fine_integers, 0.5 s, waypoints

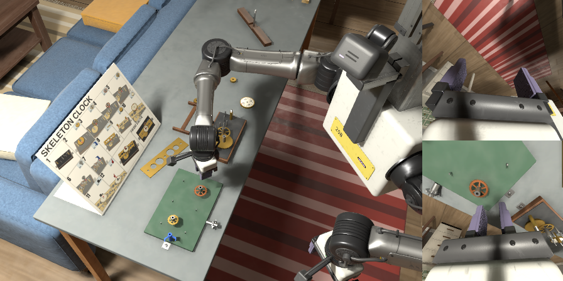R 512 -150 895, 0 0 -100, 8 -100 0, 26. L 377 310 1087, 0 0 -100, 0 -100 0, 94. Base. Camera 731 486 1946, -22 -56 -80, -93 36 0
51213,-14975,89533,-31360,-1242,-29,2601,37713,31049,108671,-31405,-2,-1,9400,0,0,0

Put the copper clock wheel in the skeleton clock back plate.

53690,-12044,87747,-31359,-1631,-45,2601,37728,31068,108560,-31413,-5,-4,9400,-5,1,1
